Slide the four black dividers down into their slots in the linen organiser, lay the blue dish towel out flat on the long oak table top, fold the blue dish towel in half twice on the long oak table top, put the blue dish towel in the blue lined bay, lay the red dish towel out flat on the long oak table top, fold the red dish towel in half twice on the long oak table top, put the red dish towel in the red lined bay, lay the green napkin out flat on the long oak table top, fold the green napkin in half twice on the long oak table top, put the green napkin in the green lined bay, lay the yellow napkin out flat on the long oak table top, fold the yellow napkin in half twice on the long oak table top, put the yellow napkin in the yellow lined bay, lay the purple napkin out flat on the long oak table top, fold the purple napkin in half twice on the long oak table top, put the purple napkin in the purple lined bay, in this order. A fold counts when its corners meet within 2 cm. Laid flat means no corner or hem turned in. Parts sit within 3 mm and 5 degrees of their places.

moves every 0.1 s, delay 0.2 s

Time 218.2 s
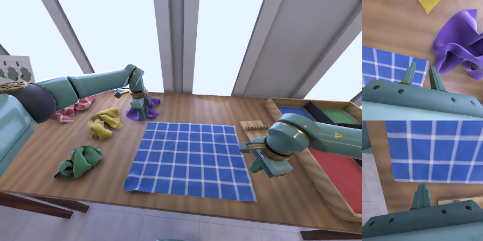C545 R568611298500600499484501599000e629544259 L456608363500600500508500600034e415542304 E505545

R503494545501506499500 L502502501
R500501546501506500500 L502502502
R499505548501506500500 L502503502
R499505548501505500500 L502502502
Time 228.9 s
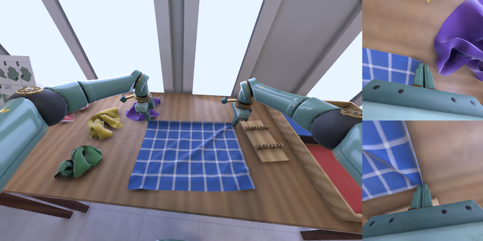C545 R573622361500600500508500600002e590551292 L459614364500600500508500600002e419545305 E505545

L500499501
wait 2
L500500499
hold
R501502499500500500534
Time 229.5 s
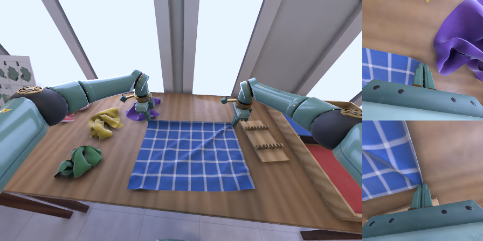C545 R573622361500600500508500600002e590551292 L459614364500600500508500600002e420545306 E505545

hold
hold
hold
hold
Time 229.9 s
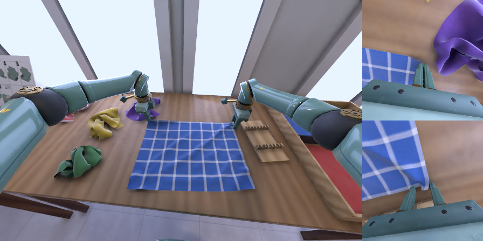C545 R573622361500600500508500600036e590551292 L459614364500600500508500600002e419545305 E505545

hold
R500496500
R500493500
R500489500
R500485500
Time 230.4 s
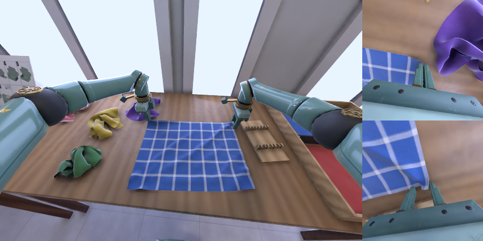C545 R573621361500600500508500600036e590551292 L459614364500600500508500600002e419545305 E505545

R500483500
R500484499
R500487499
R500491499
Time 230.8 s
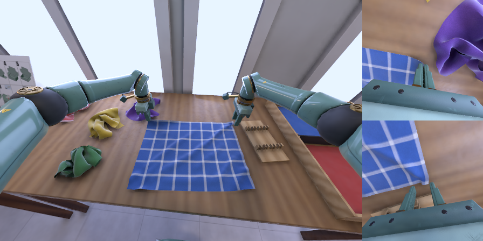C545 R573615361500600500508500600036e591548292 L459614364500600500508500600002e419545305 E505545

hold
R500498500 L500499500
hold
hold
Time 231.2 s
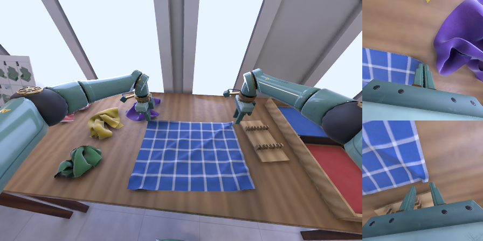C545 R573612361500600500508500600036e592546292 L459614364500600500508500600002e419545305 E505545

R499502500
R498505501
R498508502
R498512503
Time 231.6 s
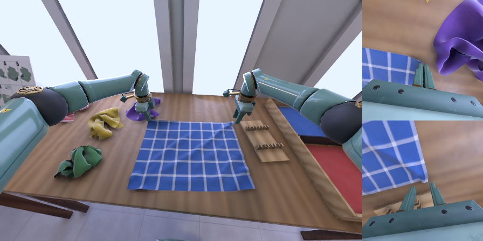C545 R573613362500600500508500600036e592546292 L459614364500600500508500600002e419545305 E505545

R496514504
R496514504
R497512502
R499508501
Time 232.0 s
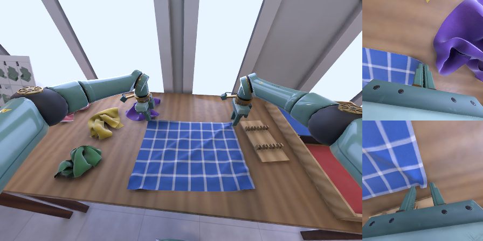C545 R572618363500600499508501600036e588549293 L459614364500600500508500600002e419545305 E505545

R500505500
R500504499
R500503499
R500501499
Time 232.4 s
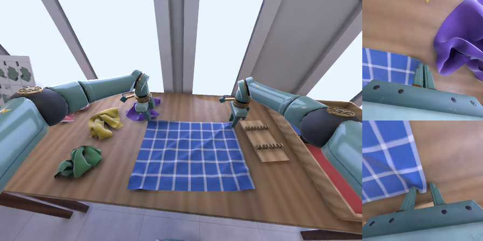C545 R571622364500600499508501600036e585551294 L459614364500600500508500600002e419545305 E505545

R500500499
hold
hold
R500499499500500500496
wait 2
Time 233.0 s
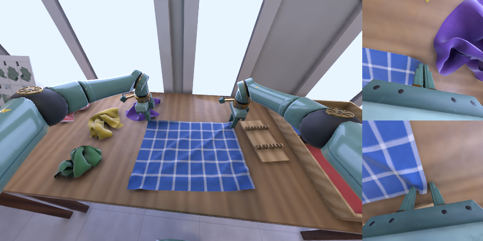C545 R571623364500600500508500600036e585552294 L459614364500600500508500600002e419545305 E505545

R500500500500500500496
hold
R500499500500500500496
hold
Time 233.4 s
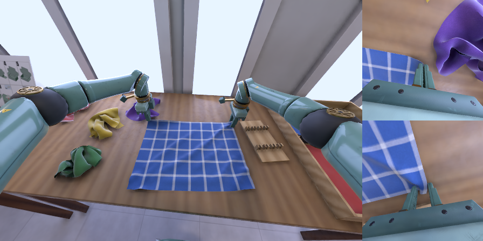C545 R571623364500600499508501600028e585552294 L459614364500600500508500600002e419545305 E505545

R500499499500500500496
hold
R500500499501500500496
R500500500
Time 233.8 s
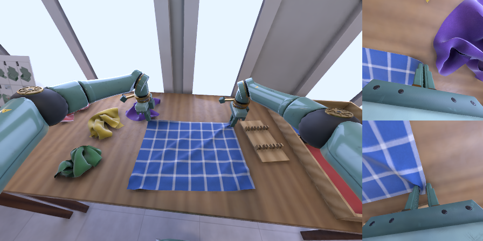C545 R571623364500600499508501600020e584552294 L459614364500600500508500600002e419545305 E505545

R500499500500500500496
hold
R500500499500500500497
R500500499
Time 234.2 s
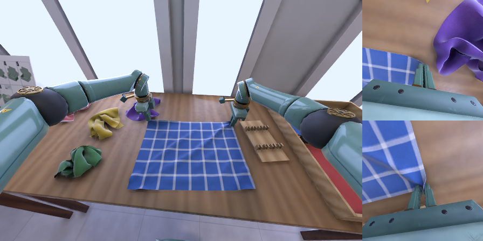C545 R571623364500600500508500600012e585552294 L459614364500600500508500600002e419545305 E505545

R500499500500500500497
hold
hold
hold
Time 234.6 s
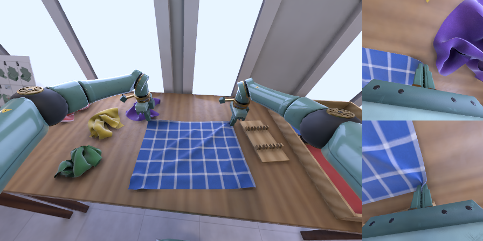C545 R571623364500600500508500600002e585552294 L459614364500600500508500600002e419545305 E505545

R500499499500500500497
hold
hold
hold
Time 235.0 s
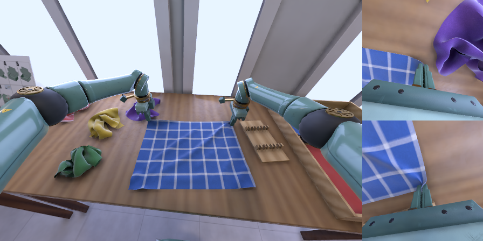C545 R571623364500600499508501600002e585552294 L459614364500600500508500600002e419545305 E505545

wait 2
R500497499 L500498499
R500494497 L500497498
R500490496 L500494497
R500487494 L500492496
R501485492 L500491495
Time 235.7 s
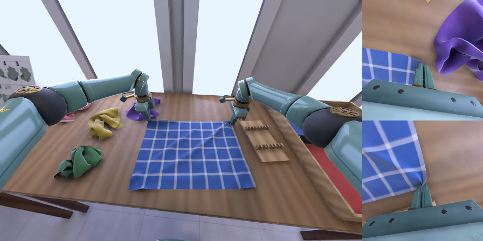C545 R571621363500600500508500600002e586551294 L459613364500600500508500600002e419545305 E505545

R500484491500500500500 L500492494
R500485491 L499492493
R500485491 L499491493
R500485490 L500491493
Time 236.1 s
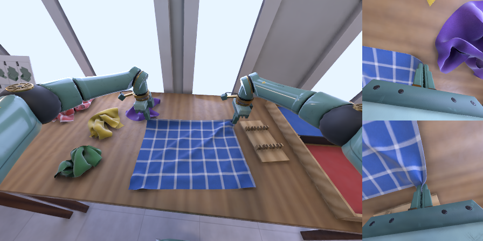C545 R571615360500600500508500600002e592547292 L459610362500600500508500600002e417543305 E505545

R500484491 L500491493
R500485492 L500492493
R499486492 L500492494
R500489494 L499494495
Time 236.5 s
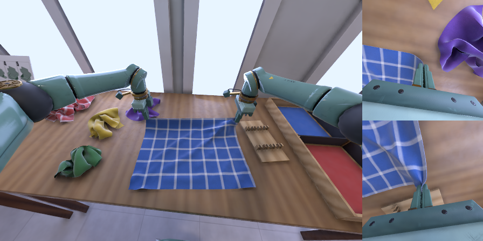C545 R571608356500600500508500600002e598543290 L459606359500600500508500600002e414541304 E505545

R500493495 L499496496
hold
hold
L501499500
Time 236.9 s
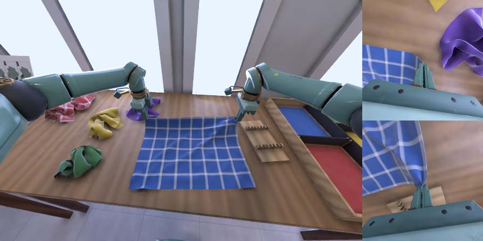C545 R571605354500600500508500600002e600540288 L459604357500600500508500600002e412539303 E505545

hold
hold
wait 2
R499498498501500500500 L499497497501500500500
R499495497503499500500 L499495495503500500500
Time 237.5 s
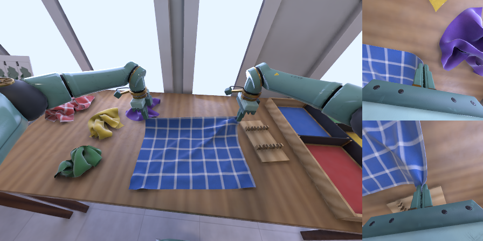C545 R571605354500600500508500600002e601540288 L459604358500600500508500600002e412539303 E505545

R499492495505499499500 L499491492505499500500
R499490493506498499500 L498487489506498500500
R498488492507498500500 L498486487507498499500
R499487492508498500500 L498486486507498499500
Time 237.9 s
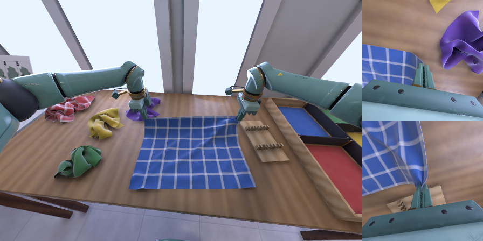C545 R571602353501600505507495600002e603540286 L458602355500600505507495600002e409538302 E505545

R499487492508498500500 L498486486507498499500
R498488493507498500500 L499486488507499500500
R498491494505499500500 L499490491505499500500
R499495496503499500500 L499494494503499500500
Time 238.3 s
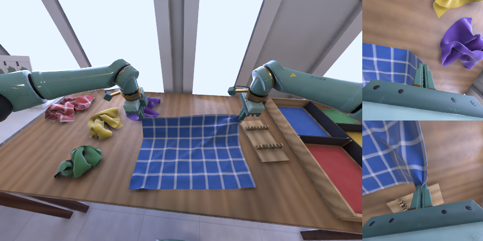C545 R570597349501599517504483599002e611538281 L458596349501599516504484599002e400536297 E505545

R500498498
hold
hold
hold
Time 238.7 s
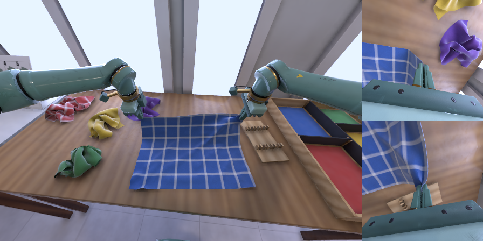C545 R570595348501598520503480598002e613537279 L457593347501598520503480598002e398534295 E505545

B499500500
B491499500
B476499500
B462498500
B452498499
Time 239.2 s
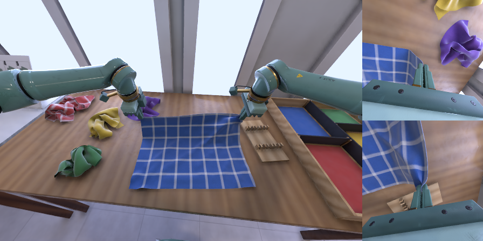C545 R570596348501598520503480598002e613537278 L457594347501598520503480598002e398534294 E505545

B446498499
B445497499
B449497500
B459498500
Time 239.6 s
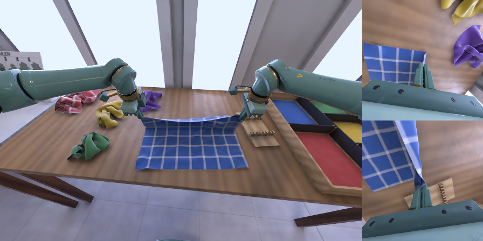C545 R570595348501598520503480598002e613537279 L457593348501598520503480598002e398534295 E505545

B472498500
hold
hold
hold
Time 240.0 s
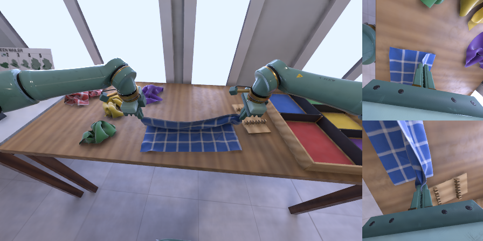C545 R570595349501598521503479598002e614537280 L457593348501598521503479598002e398535296 E505545

hold
hold
hold
hold
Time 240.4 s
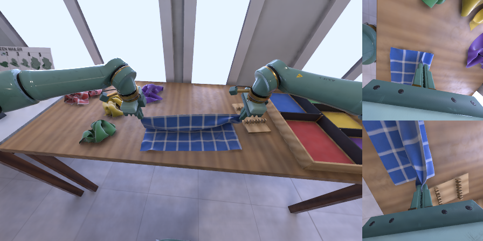C545 R570595348501598520503480598002e613537279 L457594347501598520503480598002e398534295 E505545

hold
hold
hold
hold
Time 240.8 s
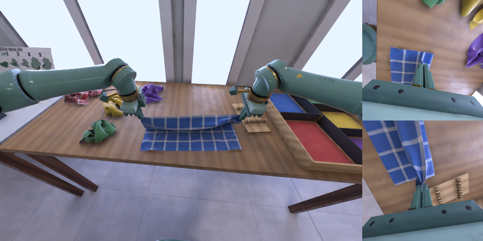C545 R570595348501598520503480598002e613537279 L457594347501598520503480598002e398534295 E505545

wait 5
R500501497501500500500 L500501497501500500500
R500503495503499500500 L499502494503499500500
R499505492505499500500 L499505490505499500500
R499506489507499500500 L500507487507499500500
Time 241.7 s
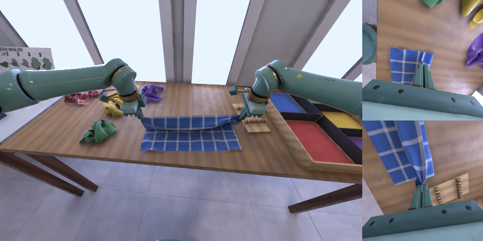C545 R570596348501598521503479598002e614537279 L457594347501598520503479598002e397535295 E505545

R499508488508498500500 L500509484508498500500
R499509487508498500500 L500510483508498500500
R499510487508498500500 L501511484509498500500
R499510488508498500500 L502512484508498500500
